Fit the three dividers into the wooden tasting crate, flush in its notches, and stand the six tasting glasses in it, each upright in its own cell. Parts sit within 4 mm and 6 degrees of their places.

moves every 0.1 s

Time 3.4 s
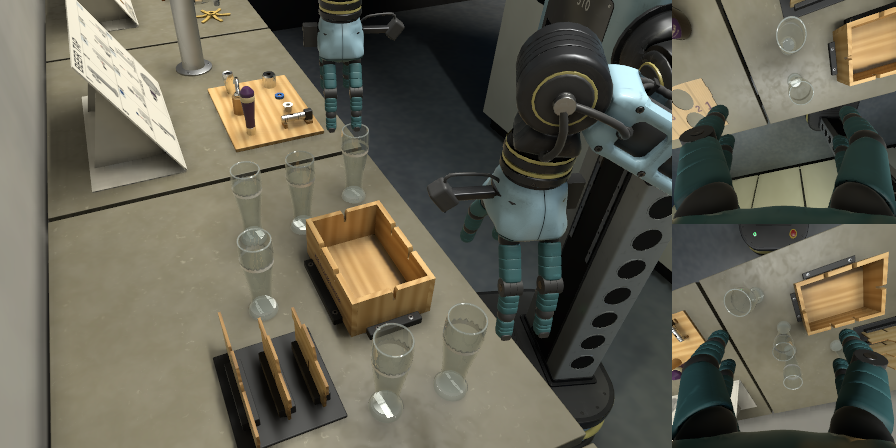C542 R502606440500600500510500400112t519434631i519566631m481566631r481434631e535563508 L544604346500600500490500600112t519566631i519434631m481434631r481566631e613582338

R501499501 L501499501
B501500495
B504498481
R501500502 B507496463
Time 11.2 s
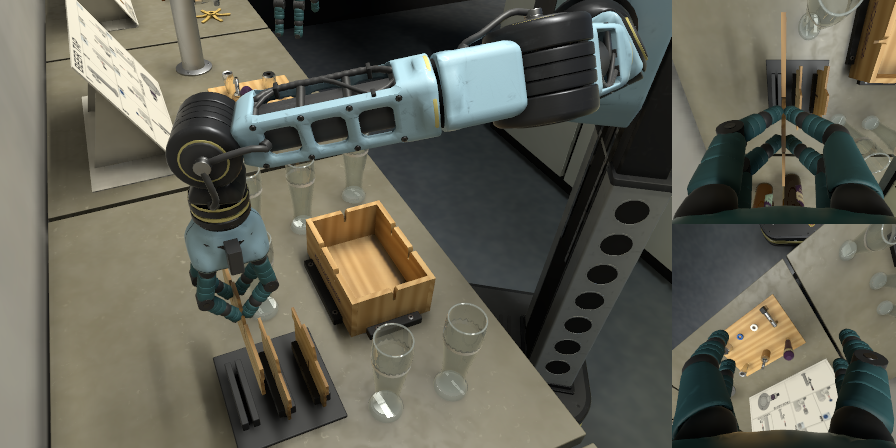C542 R481601512500600500480500402112t519434631i519566631m481566631r481434631e546562551 L473621354499600500593501538000t519506630i519493631m481493630r481507630e548556363

L527446532e527479492
L535465541
L542483549
L547498554
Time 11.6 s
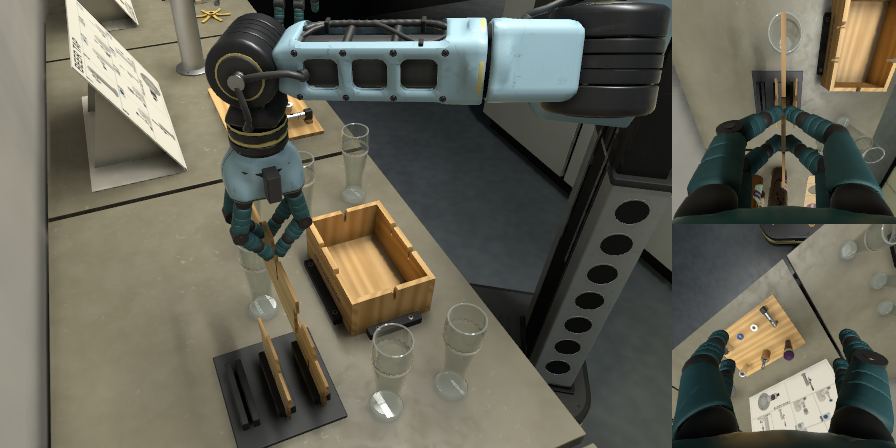C542 R481602512500600500480500402112t519434631i519566631m481566631r481434631e546562551 L483610367499600500593501538000t519506630i519493631m481493630r481507630e559552359

L548507555
L547514555e521510488
L546519555
L546523555
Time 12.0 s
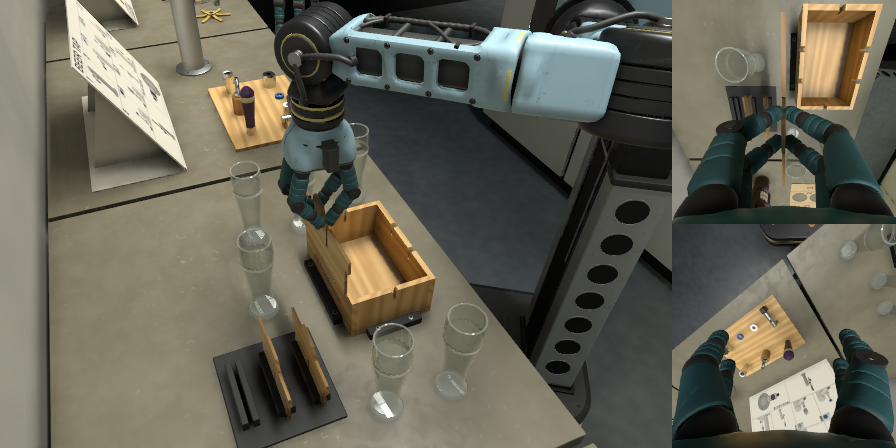C542 R481601512500600500480500402112t519434631i519566631m481566631r481434631e546562551 L497614384499600499593501538000t519506630i519493631m481493630r481507630e567555354

L547525555
L546527553
L542530548
L532534536501500498500
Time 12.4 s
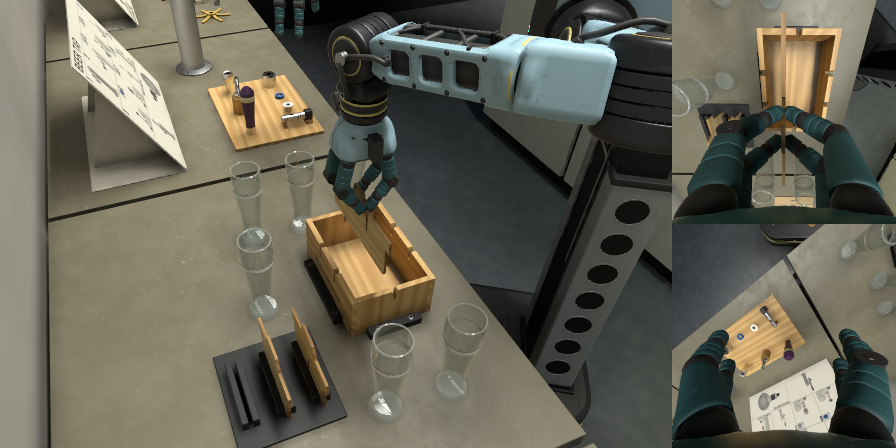C542 R481601512500600500480500402112t519434631i519566631m481566631r481434631e546562551 L510624401499600499593501538000t519506630i519493631m481493630r481507630e570556354

L520534522e489508501
L510525511501500499500
L505514505
hold
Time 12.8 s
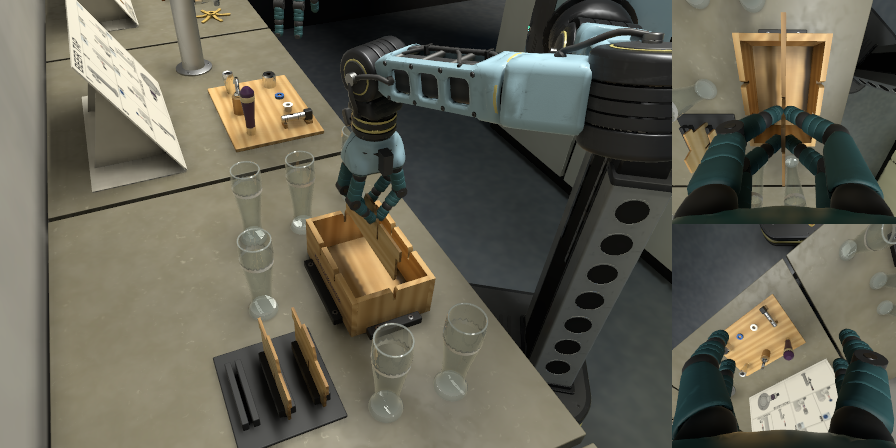C542 R481602512500600500480500402112t519434631i519566631m481566631r481434631e546562551 L513631405501600500593500538000t519506630i519493631m481493630r481507630e567558354

hold
hold
L502499500
hold
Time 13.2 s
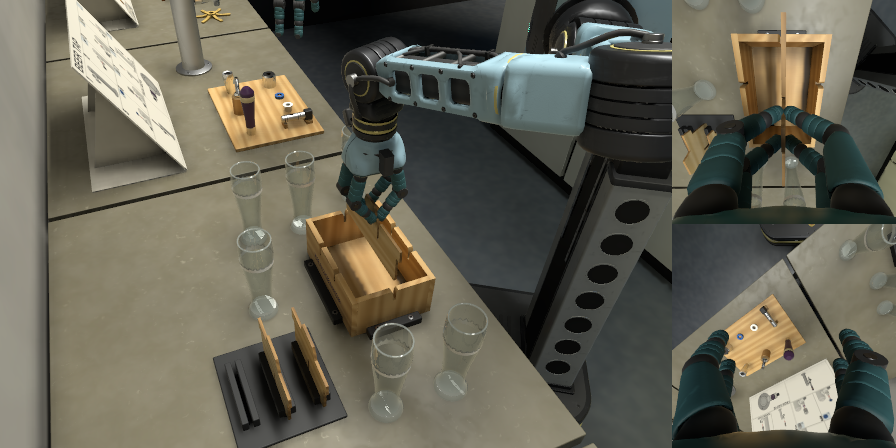C542 R481601512500600500480500402112t519434631i519566631m481566631r481434631e546562551 L514632405501600500593499538000t519506630i519493631m481493630r481507630e567558354

hold
Lt500483490i500529480
L501503500
L500510499
L500518499
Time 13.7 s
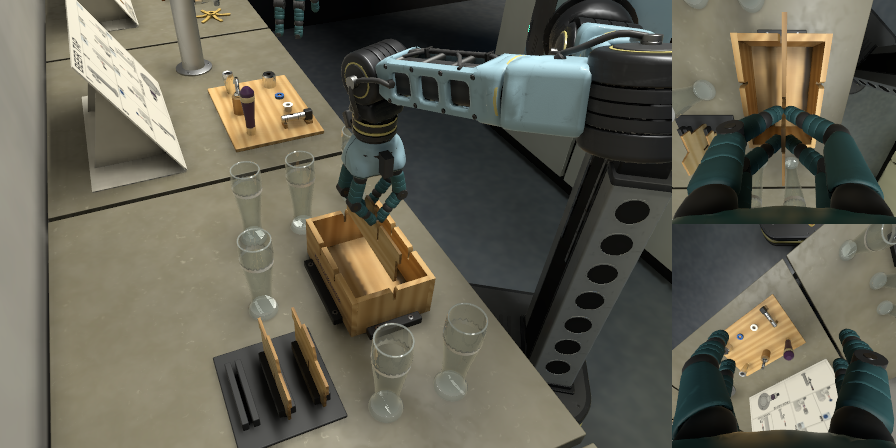C542 R481601512500600500480500402112t519434631i519566631m481566631r481434631e546562551 L514633405501600500593499538000t519507630i519493630m481493630r481507630e567558354

L500525499
L501528500
L502531500
L502530500
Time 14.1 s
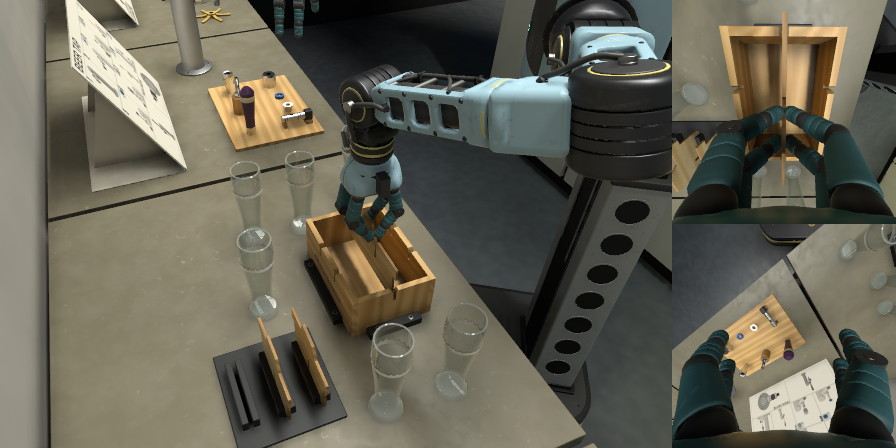C542 R481602512500600500480500402112t519434631i519566631m481566631r481434631e546562551 L513642405501600500593499538000t519507630i519493630m481493630r481507630e564563353

L502528501
L502523501
L502519501
L502513500
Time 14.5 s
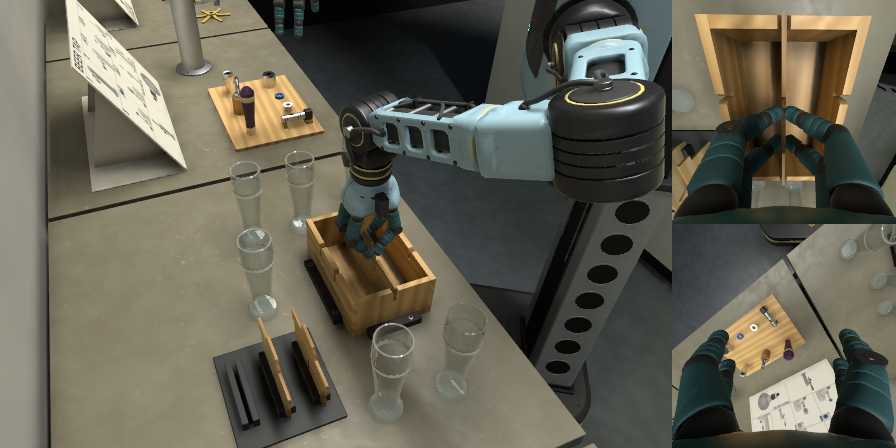C542 R481601512500600500480500402112t519434631i519566631m481566631r481434631e546562551 L513650405501600500593499538000t519507630i519493630m481493630r481507630e562568353

L502507500
hold
hold
hold
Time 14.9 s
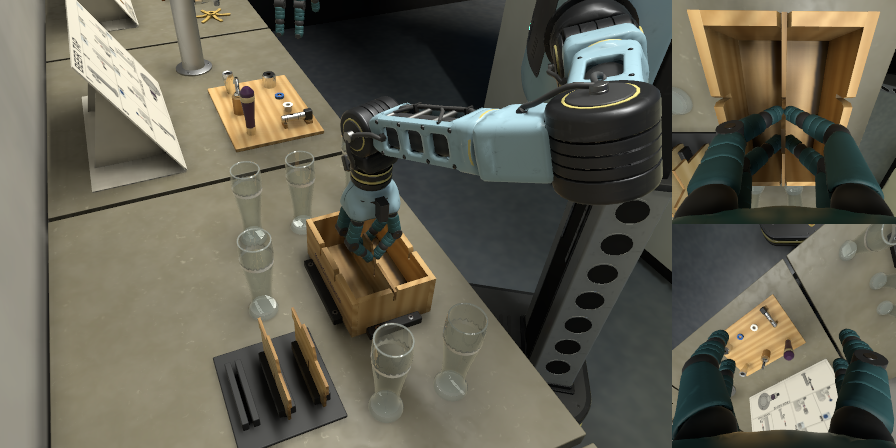C542 R481601512500600500480500402112t519434631i519566631m481566631r481434631e546562551 L513652405500600500593500538000t519506630i519493630m481493630r481507630e562568353

Lt500487494i500522487m500522487r500479488
L501501500t500496498i500508496m500508496r500492496
L501500500t500501500i500499500m500499500r500501500
L501497500t500503500i500497500m500497500r500503500
L502481500t500505500i500495500m500495500r500505500e506491499
L501463498t500508500i500492500m500492500r500508500e511482499
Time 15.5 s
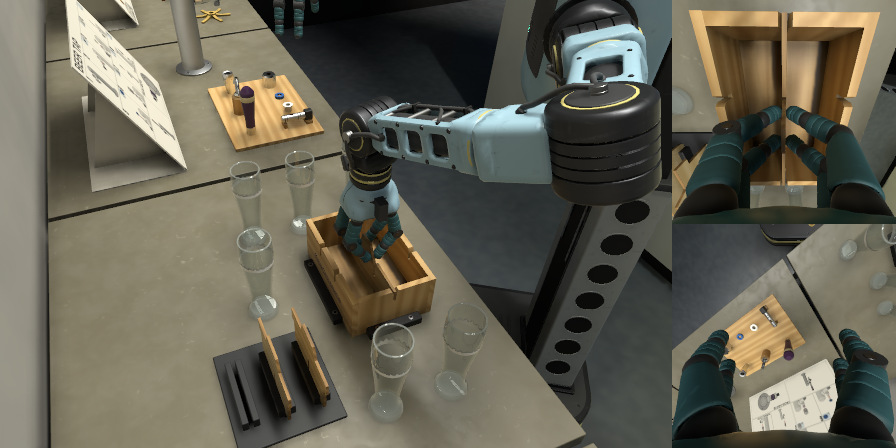C542 R481602512500600500480500402112t519434631i519566631m481566631r481434631e546562551 L513651405501600500593499538005t519510630i519489631m481490631r481510630e562568353

L495456484
L487461467t500504501i500496500
L479474450
L474485440
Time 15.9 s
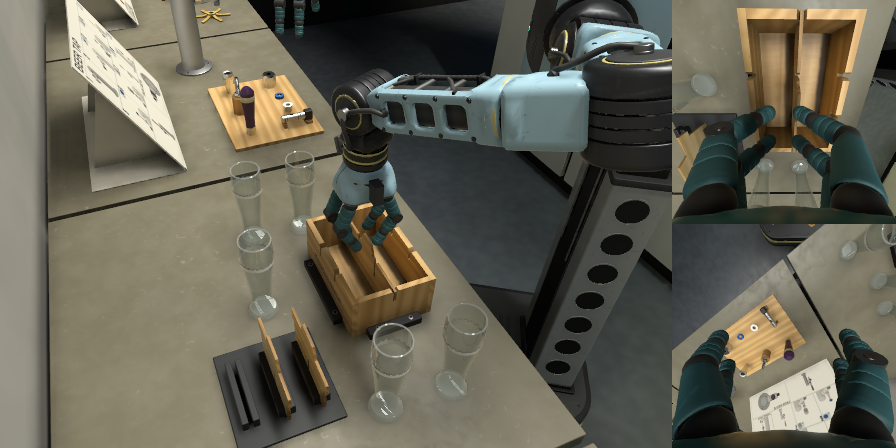C542 R481601512500600500480500402112t519434631i519566631m481566631r481434631e546562551 L509638397500600501593500538017t519517631i519483631m481483631r481517631e568559353

L471493435
L470496434
L471497433
L472499436499499501500
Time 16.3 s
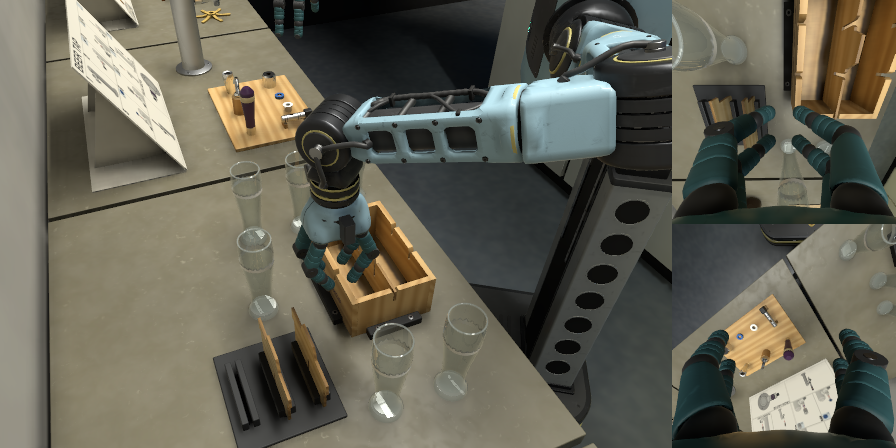C542 R481601512500600500480500402112t519434631i519566631m481566631r481434631e546562551 L500636375501600501593499538017t519517631i519483631m481483631r481517631e570559352

L477508445e491521497
L483516458e491525497
L490515475e493520498
L496510488e495513499
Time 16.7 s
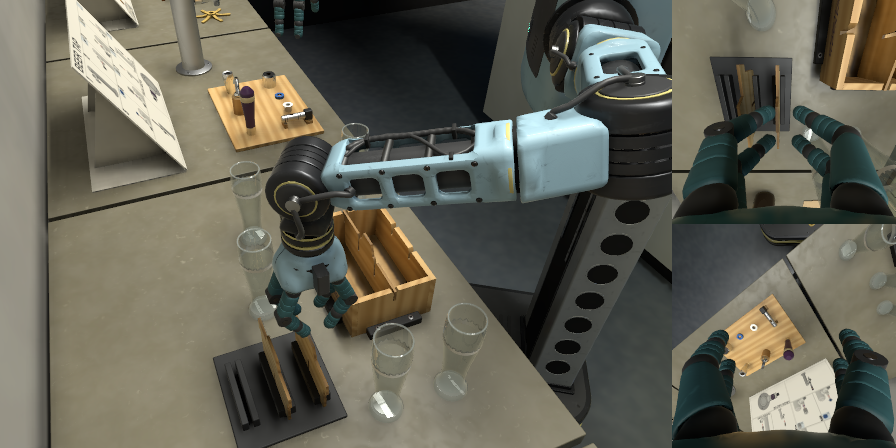C542 R481601512500600500480500402112t519434631i519566631m481566631r481434631e546562551 L493640360500600501592499539017t519517631i519483631m481483631r481517631e567566351

hold
hold
hold
hold
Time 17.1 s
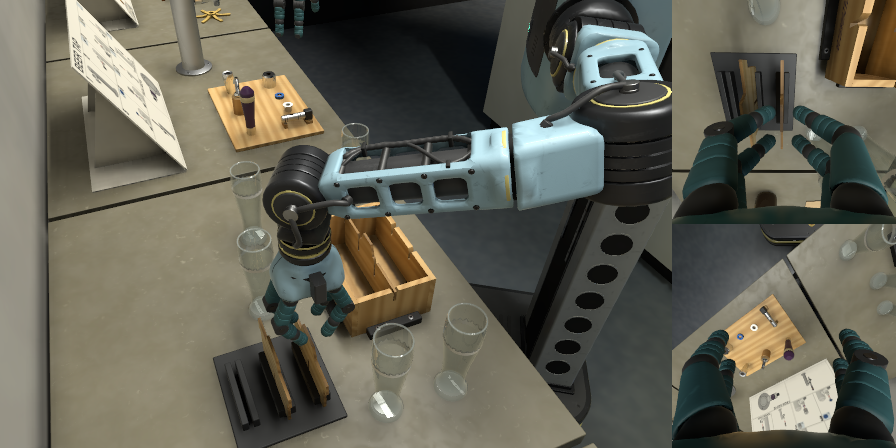C542 R481601512500600500480500402112t519434631i519566631m481566631r481434631e546562551 L492641359500600500592500539017t519517631i519483631m481483631r481517631e567567351

L501511499
L500522498t500495500i500504500m500504500r500496500
L500527499500501500500
L501525500t500495500i500504500m500504500
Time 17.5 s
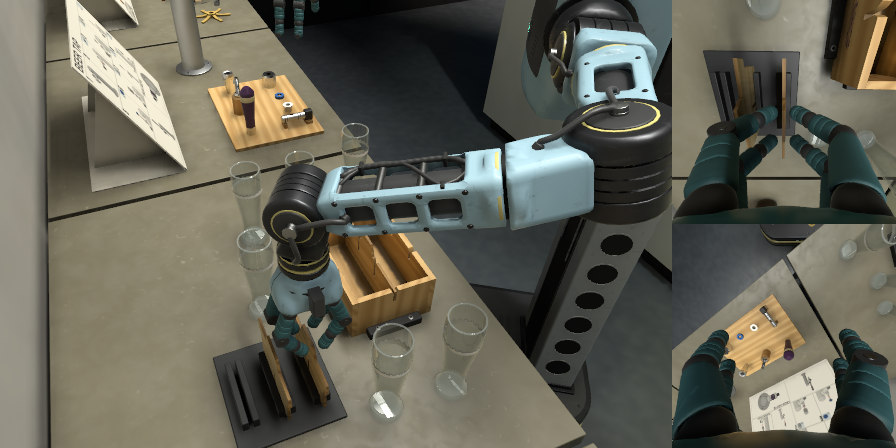C542 R481601512500600500480500402112t519434631i519566631m481566631r481434631e546562551 L492648358500600501592499538010t519513631i519486631m481486631r481514631e566572351

L502517501t500495500i500504500m500504500r500496500
Lt500495500i500504500m500504500r500496500
Lt500495500i500504500m500504500
L502500501t500495500i500504500m500504500r500496500
